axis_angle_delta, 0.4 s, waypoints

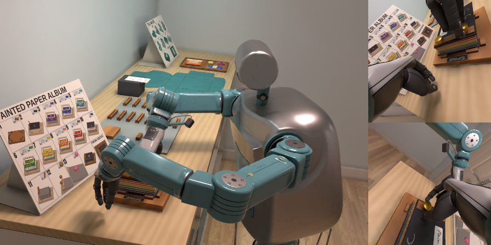R 492 114 89, 0 0 -100, 56 83 -1, 15, tips 9 26 124, 21 67 125, 6 45 66. L 614 197 48, 0 0 -100, -36 93 -1, 10, tips 15 -34 125, 21 -59 125, 4 -59 125. Base. Camera 641 1315 717, -18 -92 -35, -98 16 9

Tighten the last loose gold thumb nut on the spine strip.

right position: 0.0 0.0 0.0; gripper: 0.0; thumb: -0.2 1.6 -0.1; index: 0.4 -1.6 -0.2; middle: 0.0 0.0 0.2
left position: 0.0 0.0 0.0; gripper: 1.0; thumb: 0.0 0.1 0.0; index: 0.0 0.0 0.0; middle: 0.0 0.0 0.0
